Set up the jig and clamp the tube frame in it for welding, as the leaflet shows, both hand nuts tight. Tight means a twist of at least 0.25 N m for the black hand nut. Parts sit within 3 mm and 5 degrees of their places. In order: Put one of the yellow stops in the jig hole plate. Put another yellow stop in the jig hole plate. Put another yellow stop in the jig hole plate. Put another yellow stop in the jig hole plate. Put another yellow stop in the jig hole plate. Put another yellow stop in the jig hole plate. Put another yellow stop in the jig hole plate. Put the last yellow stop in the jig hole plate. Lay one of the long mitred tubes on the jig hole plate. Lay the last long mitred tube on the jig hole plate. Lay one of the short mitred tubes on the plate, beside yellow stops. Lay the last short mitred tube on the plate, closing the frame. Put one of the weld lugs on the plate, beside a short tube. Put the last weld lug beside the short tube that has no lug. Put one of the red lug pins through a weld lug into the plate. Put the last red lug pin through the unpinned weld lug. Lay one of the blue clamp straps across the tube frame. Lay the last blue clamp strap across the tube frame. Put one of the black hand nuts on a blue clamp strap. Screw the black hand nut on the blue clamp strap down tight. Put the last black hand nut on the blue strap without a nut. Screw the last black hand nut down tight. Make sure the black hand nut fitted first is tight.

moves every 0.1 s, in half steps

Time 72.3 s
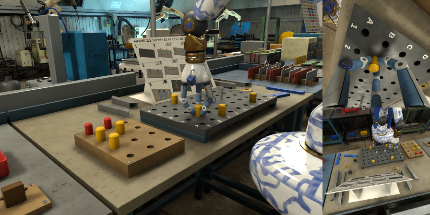C516 R528561438506600503431502572016t500480645i510506645m487508645e573443399

hold
hold
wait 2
R500500497t500511495i491494495m512491493
Rt500501500i499500500m501500500
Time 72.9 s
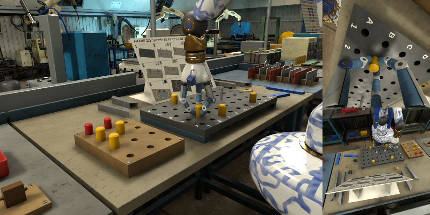C516 R528561437506600503431502572017t500480645i511506645m486508645e573443399

Rt500499500i501500500m499500500
Rt500498500i501500500m499500500
R500502500t500498499i502500499m499500499
Rt500497500i503501500m499500499
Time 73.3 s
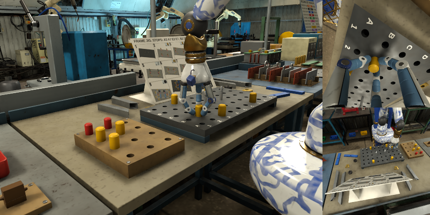C516 R528562437506600503431502572021t500477645i512507645m484510646e573443399

Rt500491501i513507501m491505500
Rt500493501m489506500
Rt500496501i510506501m491505501
Rm496502501
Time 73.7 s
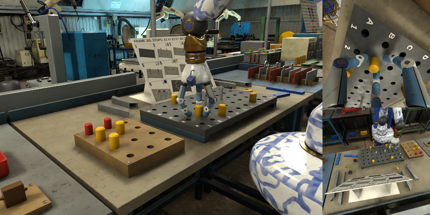C516 R528562437506600503431502572042t500470646i524514646m474515646e573443399

hold
hold
R500494500
R500484500i501500500
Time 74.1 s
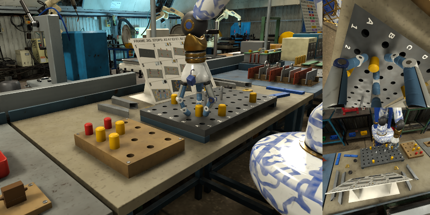C516 R528561437506600503431502572045t500470647i526515646m473515647e573443399

R500468500
R499454499m501500500
R488450489
R469454474
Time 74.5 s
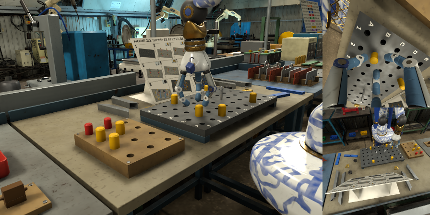C516 R526552436506600503431502572045t500470647i526515646m474515647e577441396

R449468458
R435484443499500501500
R428496437497500503500
R422498434
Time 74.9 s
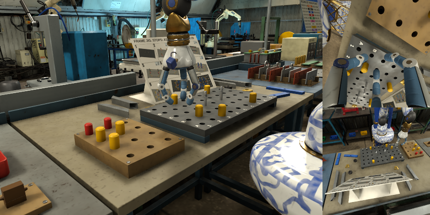C516 R512549424505600502431502573045t500470647i526515646m474515647e573442394

R423500433497500503500
R423502430
R422502428499498504500
R422502428
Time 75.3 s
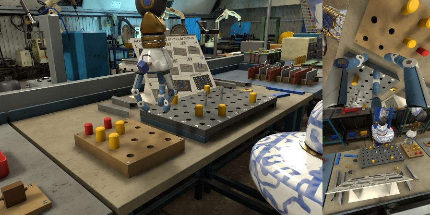C516 R496549410504600502431501572045t500470647i526515646m474515647e564445393

R425502431499500504500
R428500437
R434500442497500503500
R438500446497500503500
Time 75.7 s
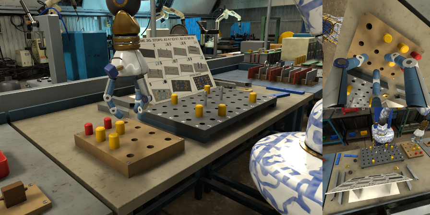C516 R481549397502600500431501572045t500470647i526515646m474515647e554450392

R447508451499500504500
R456522459
R469536472
R484544485
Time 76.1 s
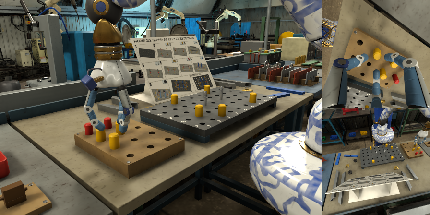C516 R473555389501600500431500572045t500470647i526515646m474515647e546455390

R496544496
R500538500
R500528500499500501500
R500520500
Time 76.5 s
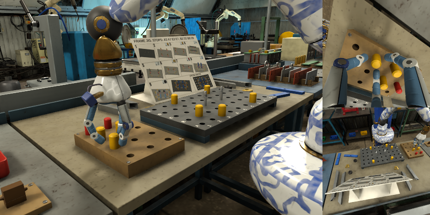C516 R472562389501600500431501572045t500470647i526515646m474515647e543458390

R500512500
R500506500
hold
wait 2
Rt500505500i496498500m504497500
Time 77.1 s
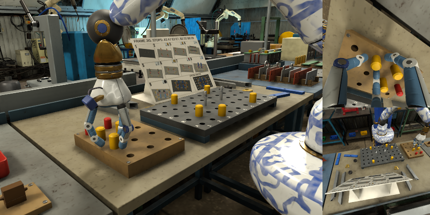C516 R472563389500600500431500572044t500470647i526515646m474515647e542458390

hold
Rt500505500i496498500m505497500
Rt500505500i496498500m505497500
Rt500505500i496498500m505497500
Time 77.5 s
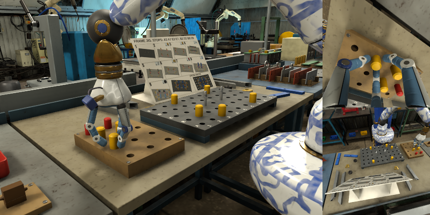C516 R472563389500600500431500572031t500477647i521512646m480512647e542458390

Rt500505500i496498500m505497500
Rt500505500i496498500m505497500
Rt500503500i496498500m505497500
Rt500499500i496498500m505497500
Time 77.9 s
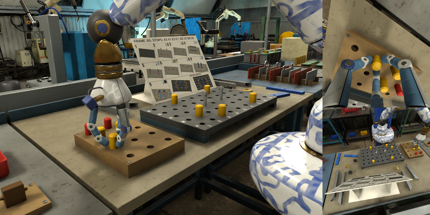C516 R472563389500600500431500572022t500481647i517510647m485508647e542458390

Ri501500500m505497500
Rt500507497i495496497m506496496
Rt500515493i484491491m516491489
Rt500518492i480489489m518490487
Rt500516493m517490489
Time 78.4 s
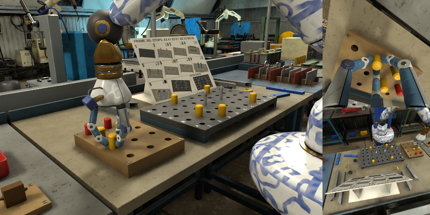C516 R472563389500600500431500572018t500483646i517510646m489507646e542458390

Rt500515493
Ri481488489
Rm517490489
Rt500516492i480488488m518490489
Ri479488488
R500494500t500517492i479487487m519490488
R501484499t500517491i478487486m519489487
R501474499m520489487
